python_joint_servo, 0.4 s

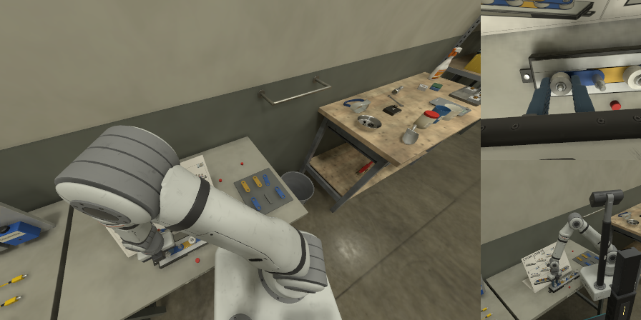R joints -76 38 123 0 18 53, 162 421 907, 0 1 -100, 38 -92 -1, 27. Torso joints 608. Base. Camera 0 144 1635, 64 -5 -77, -8 -100 0
arm.servo_j([-1.332, 0.667, 2.148, 0.006, 0.321, 0.934])
arm.gripper.move(0.027)
torso.move(0.608)
base.move(0.000, 0.000, 0.000)

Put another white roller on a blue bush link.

arm.servo_j([-1.332, 0.675, 2.140, 0.002, 0.328, 0.938])
arm.gripper.move(0.042)
